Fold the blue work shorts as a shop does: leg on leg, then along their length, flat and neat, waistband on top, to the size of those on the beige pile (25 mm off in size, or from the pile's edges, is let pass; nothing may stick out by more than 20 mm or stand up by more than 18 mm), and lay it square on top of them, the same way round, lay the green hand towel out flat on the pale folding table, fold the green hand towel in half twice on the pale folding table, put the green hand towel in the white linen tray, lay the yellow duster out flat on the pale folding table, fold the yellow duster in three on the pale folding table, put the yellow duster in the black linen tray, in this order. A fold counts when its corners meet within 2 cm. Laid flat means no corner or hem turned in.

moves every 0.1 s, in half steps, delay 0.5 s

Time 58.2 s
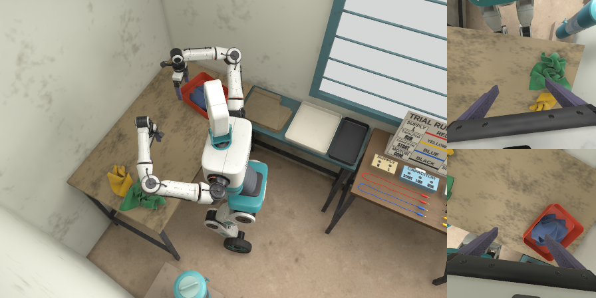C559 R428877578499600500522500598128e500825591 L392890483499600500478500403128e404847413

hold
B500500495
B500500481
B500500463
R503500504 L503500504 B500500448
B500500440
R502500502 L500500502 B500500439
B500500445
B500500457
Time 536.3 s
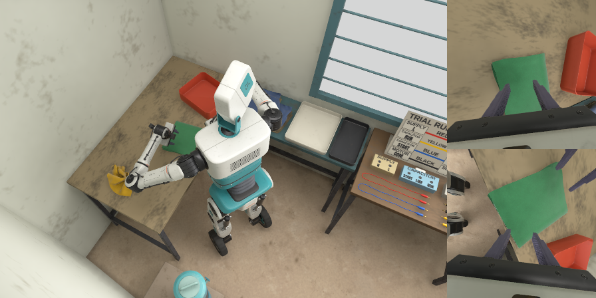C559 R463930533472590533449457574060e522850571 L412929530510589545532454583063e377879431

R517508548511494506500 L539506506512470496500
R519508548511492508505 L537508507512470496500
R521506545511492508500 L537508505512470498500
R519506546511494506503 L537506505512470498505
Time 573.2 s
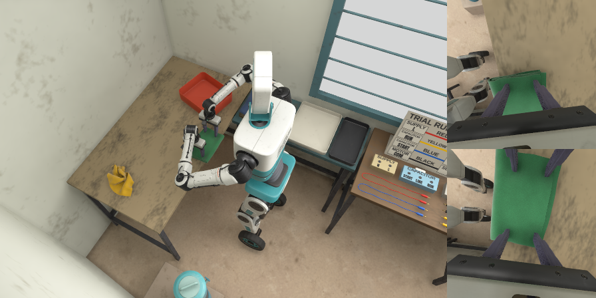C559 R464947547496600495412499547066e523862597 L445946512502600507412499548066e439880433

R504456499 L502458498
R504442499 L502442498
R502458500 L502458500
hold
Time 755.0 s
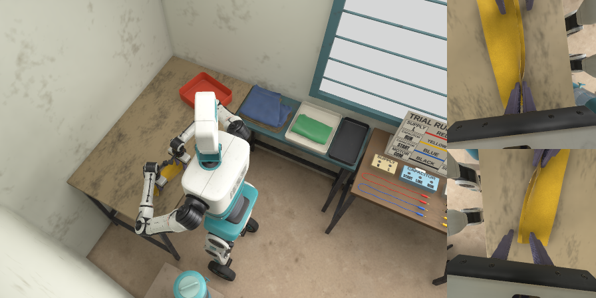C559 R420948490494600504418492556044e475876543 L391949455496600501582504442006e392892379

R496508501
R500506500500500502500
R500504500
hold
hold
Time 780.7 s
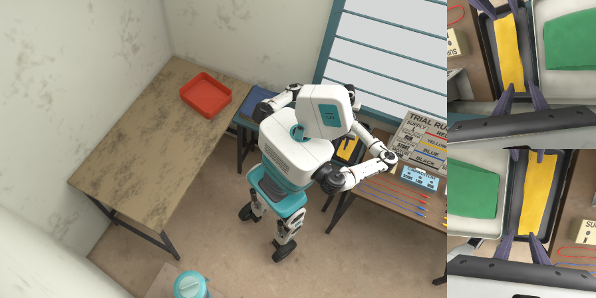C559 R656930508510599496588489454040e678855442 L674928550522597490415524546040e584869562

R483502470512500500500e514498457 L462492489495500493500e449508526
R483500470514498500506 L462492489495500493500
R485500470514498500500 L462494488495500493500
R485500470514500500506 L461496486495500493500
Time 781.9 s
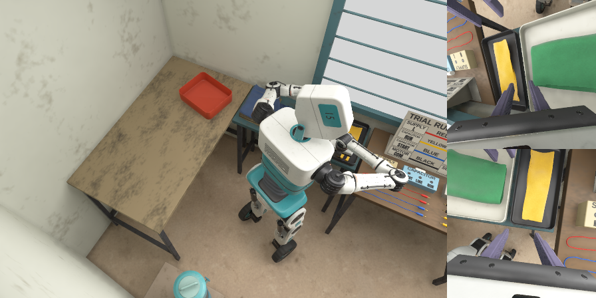C559 R647930492512597522588500453070e684857417 L653924543537591482420541544040e557876574

R502500500 L500500500
R502500502
R502500502
hold
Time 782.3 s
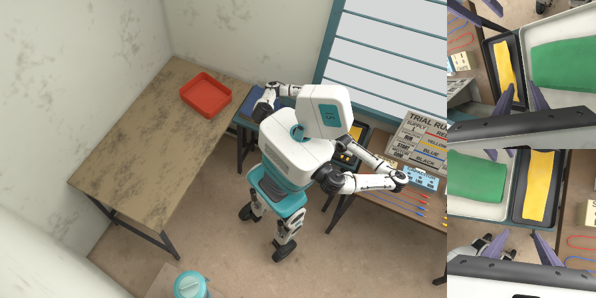C559 R647930492512597522588500453070e684857417 L653924543536591482420541544040e557876574

hold
R512502514491500497495 L513500520
R523502529481502495500 L526500541
R525502535477502493500 L529500546
R523502533479502493500 L526500539
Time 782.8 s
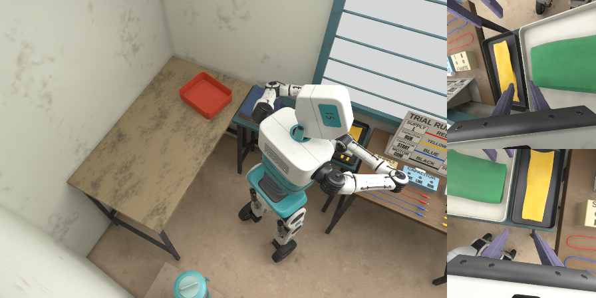C559 R647930492512597522588500453070e684857417 L653924543536591482420540544040e557876574

R520504527479502493495 L521498531
R518506524479502493500 L518498528
R517508522481502493495 L513500520
R515508518481502493500 L508500511
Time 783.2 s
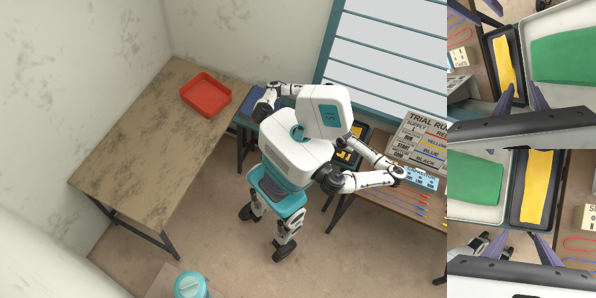C559 R651931497515598510588492453065e683856428 L658925550536591482420540544040e560875573

R511516517487500494495
R509526519495500495500 L502500502
R508534515499500494500
R505536509499500494500e488510516
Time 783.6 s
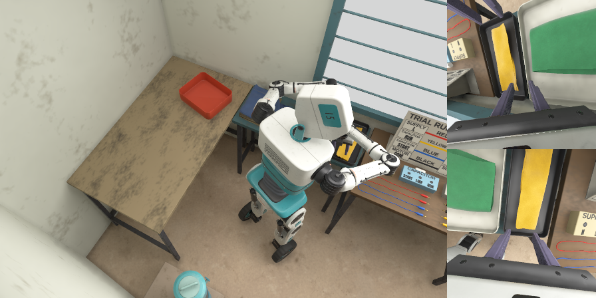C559 R655932502519598494586480454055e678855441 L661924556536591482420540544040e563874573

R501532504
R500524502500500498500
R500518500499500496500
R500516500
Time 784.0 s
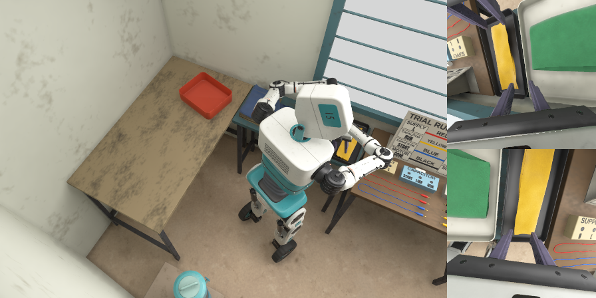C559 R658937506523596487585473455050e674857448 L662924557536591482420540544040e563874573

R500512500500500498500
R502508500497500496500
R504504499494500489500
R506500497491500483500
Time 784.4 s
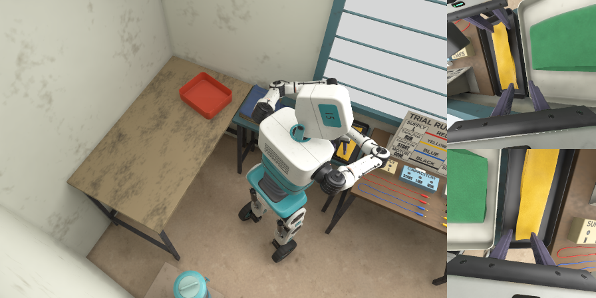C559 R658943507526596487584471455050e672859450 L662924557536591482420540544040e563874573

R506496497489500481500
R506496497489500479500
R506496497489498479500
R506496497489498479500
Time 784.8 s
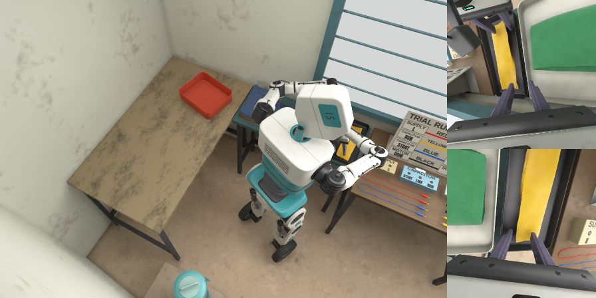C559 R658945506530594484583466456050e671860453 L662924557536591482420540544040e563874573

R508496497491500479500
R506498497491500481500
R504498497494500489500
hold
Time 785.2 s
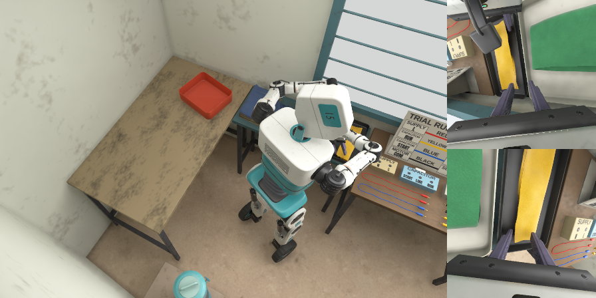C559 R660944506544587477577451460050e665860460 L662924557536591482420540544040e563874573

hold
R500500500500500500500
R500498502
R500494500
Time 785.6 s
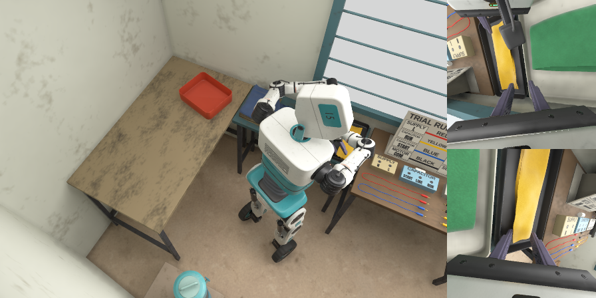C559 R661943505554579472570439463050e660861465 L662924557536591482420540544040e563874573

R500488500
R502486500
R502486500
R502486498
R502488498e502486502
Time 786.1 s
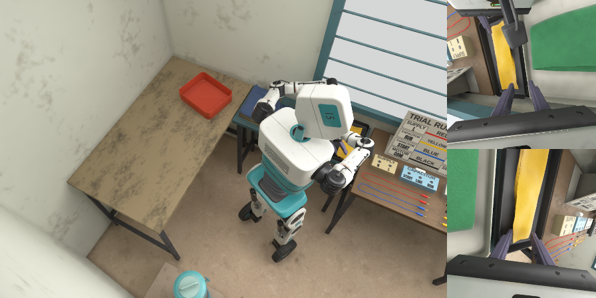C559 R661943505555579472570438463050e660861465 L662924557536591482420540544040e563874573

R504490497
R504490499e503480504
R504490497
R504490497e503480504
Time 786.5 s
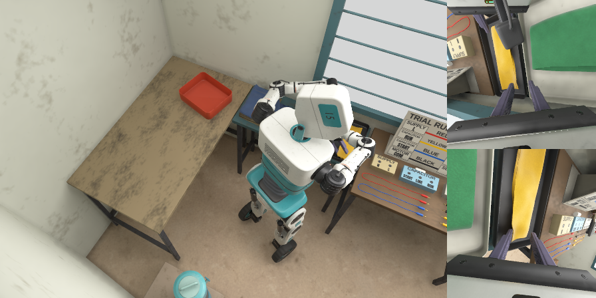C559 R661940505555579472570439463050e661860464 L662924557536591482420540544040e563874573

Le498494502
hold
hold
hold
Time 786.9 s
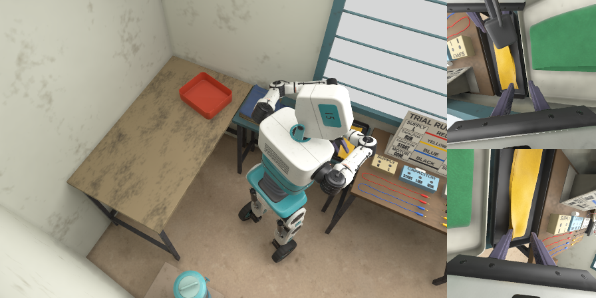C559 R662938505555579472570438463050e662856465 L662924557536591482420540544040e563874573

R504506499503500504497
R506512497503500506504
R506514497503500508500
R506514497505500509496
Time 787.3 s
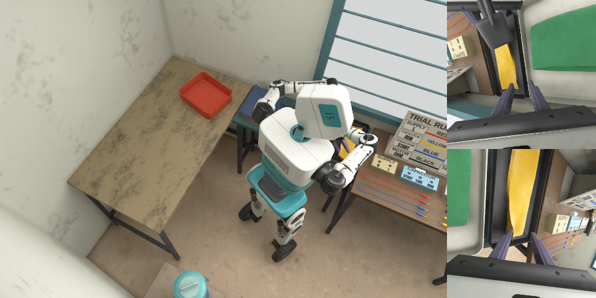C559 R662937504555579472570439463050e662854465 L662924557536591482420541544040e563873573

R504516497509500517500
R502518498512500525496
R502516500514500526500
R502514500514500526496
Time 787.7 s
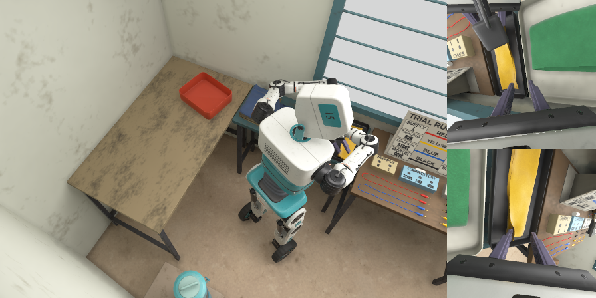C559 R663938504552581473572441462044e664854463 L662924557536591482420540544040e563873573

R500514500514500528500
R500516500514500528500
R500514500514500526500
R500512500514500524496
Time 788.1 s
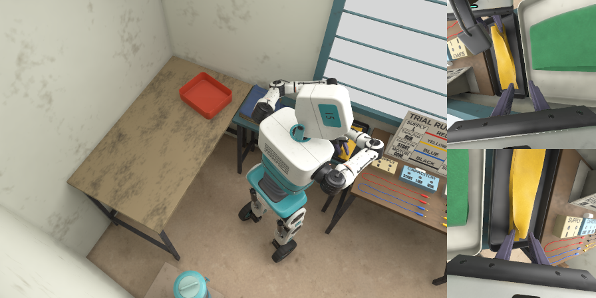C559 R664942503540589479579455459036e671855454 L662924557536591482420541544040e563873573

R500512500513500522500
R498512500511500521500
R498512500506500515500
R500510500
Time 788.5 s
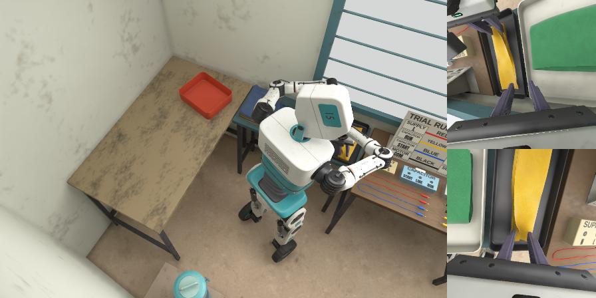C559 R664945504521597489586476455032e677857443 L662924557536591482420541544040e563873573

R500508500
hold
R502506498
hold
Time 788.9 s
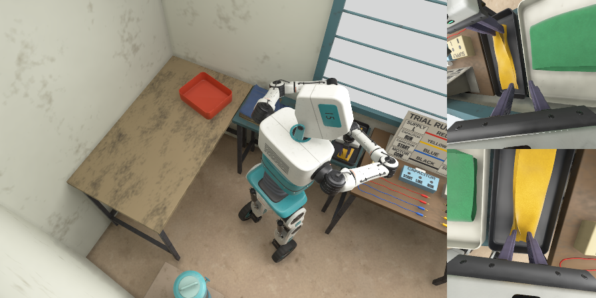C559 R664948504505600498588494454027e679860435 L662924557536591482420541544040e563873573

L500500500
hold
R500506500500502498503
R498506500
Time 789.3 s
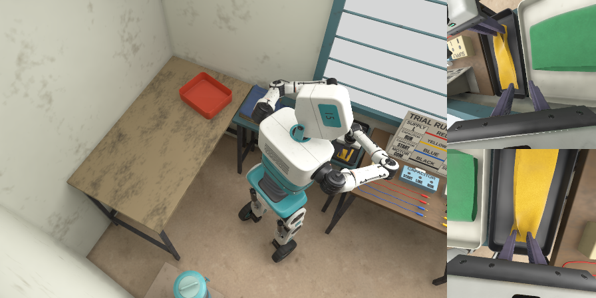C559 R663948504504600498589496454027e679860435 L662924557536591482420540544040e563873573

R496506501500500500506
R494506501
R496506501500500500504
R496506501
R496504501
R494504501e499494506
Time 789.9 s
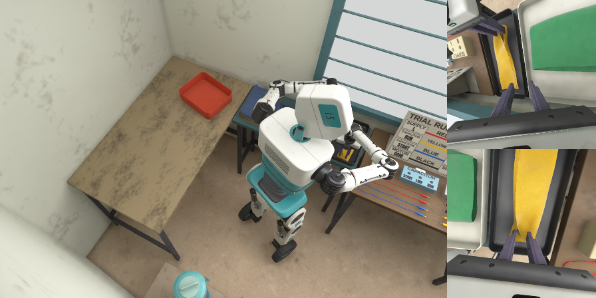C559 R663949504504600499588496453032e679860435 L662924556536591482420540544040e563873573

R494504503500500502505
hold
R496504501500500500503
hold
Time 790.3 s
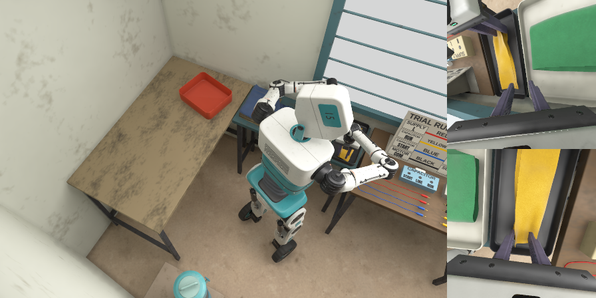C559 R662949504504600499588496453037e679860436 L662924557536591482420540544040e563873573

R496504501
R496504503500500502500
R498504502500500502505
R498504500
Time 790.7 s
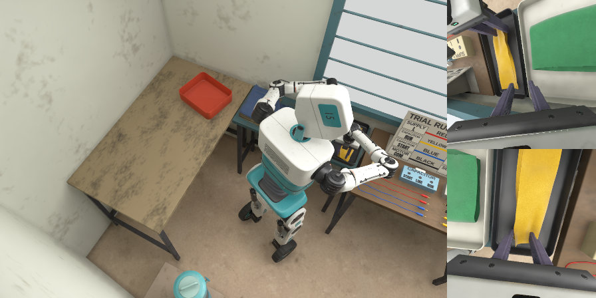C559 R662949505504600499588496453045e679860437 L662924557536591482420540544040e563873573

hold
hold
hold
hold
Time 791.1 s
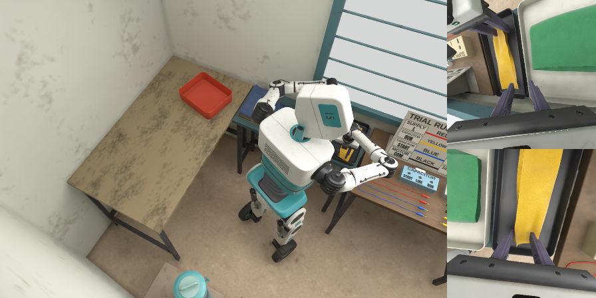C559 R661949505504600498588496453050e679860437 L662924557536591482420540544040e563873573

R500502498503500508500
R500498498508500515503
R500498498509500517500
R502500498509500517495
R504502499506500511500
R506504497503500506488
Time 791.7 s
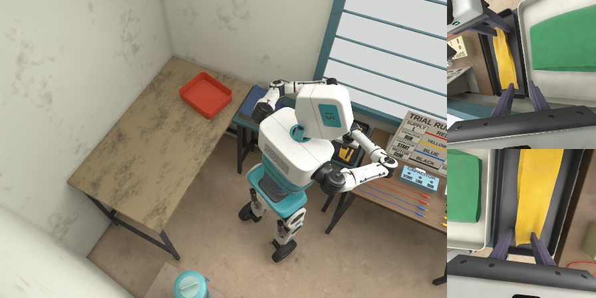C559 R661949505502600499588498453050e679860436 L662924557536591482420541544040e563873573

R505506495
R507506495501500504484
R506504497
R506504497502500502496
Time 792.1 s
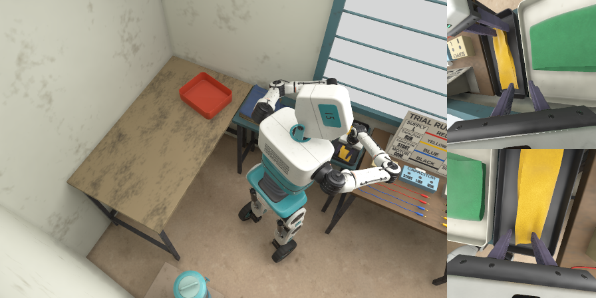C559 R661948505492600505588510454053e681861430 L662924556536591482420541544040e563873573

R504506497502500502500
R502506498
R502508498497500496500
R502510498492500489500
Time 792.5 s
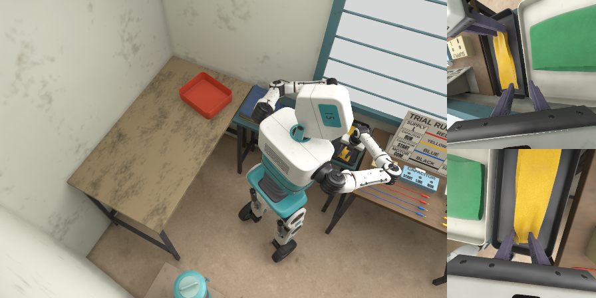C559 R662948504489599506588512454036e681861429 L662924557536591482420540544040e563873573

R502512498492500485500
R500514500492500485500
R500514498492500485500
R502512498492500485500
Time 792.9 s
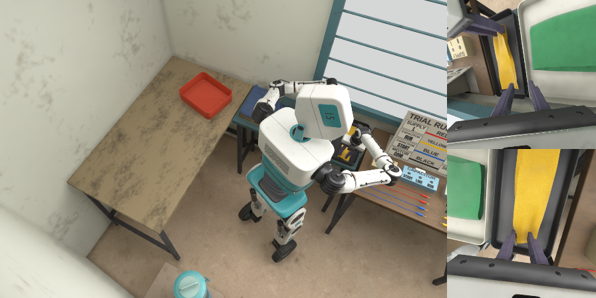C559 R663948504490599506588512454032e681861428 L662924557536591482420540544040e563873573

hold
hold
hold
R500510498500500500505
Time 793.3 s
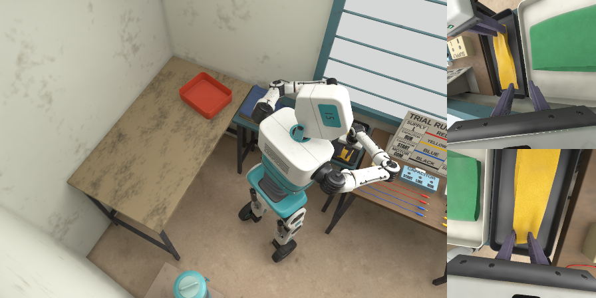C559 R663949504501600500589499454032e680860434 L662924556536591482420540544040e563873573

R498508500
R496508501
R494508501500500500505
R494508501
hold
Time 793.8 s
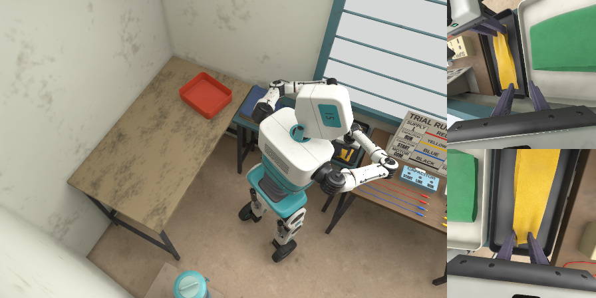C559 R663949504505600498588495454032e679860436 L662924556536591482420540544040e563873573

R496508501
R496508501500502502505
R496508501
R496508499500500502503
